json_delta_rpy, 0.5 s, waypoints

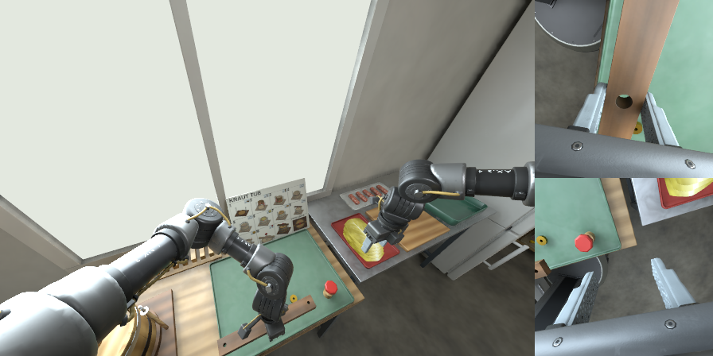R 499 -319 311, 1 -1 -100, 40 -92 1, 63. L 303 15 122, 0 -1 -100, 89 45 0, 40. Base. Camera 136 8 862, 78 7 -62, 9 -100 0

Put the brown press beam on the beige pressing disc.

{"right": {"position": {"x": -0.2, "y": -0.4, "z": 0.1}}, "left": {"position": {"x": 18.2, "y": 35.0, "z": 121.3}, "rotation": {"roll": 0.3, "pitch": 0.2, "yaw": -0.2}, "grip": 0.27}}
